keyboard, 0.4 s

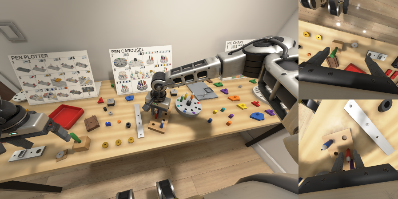R 38 433 321, 0 100 0, -91 -1 40, 29. L -351 346 141, 0 100 0, -98 0 -21, 110. Base. Head -12 45. Camera 1268, 0 71 71, 100 0 0

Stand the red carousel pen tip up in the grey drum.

R> x29
